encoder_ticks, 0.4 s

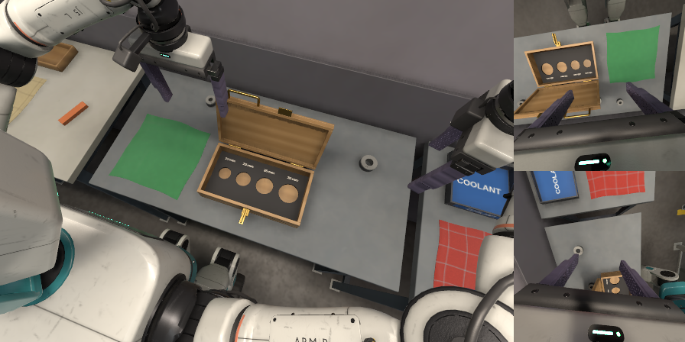R joints -23 133 15 60 -49 97 -85, 440 -540 288, 0 0 -100, -96 29 0, 100. L joints 115 0 -80 66 -70 109 -109, 439 -39 282, 0 0 -100, 0 100 0, 128. Torso joints 329. Base. Camera 163 -284 725, 34 13 -93, 32 -95 -1
1785,3566,2214,2735,1495,3154,1079,100,3360,2049,1136,2794,1252,3283,809,128,329,0,0,2048

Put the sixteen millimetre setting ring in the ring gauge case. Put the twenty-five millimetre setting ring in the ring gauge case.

1768,3567,2218,2736,1497,3139,1083,80,3371,2074,1100,2799,1284,3261,849,88,329,1,0,2048
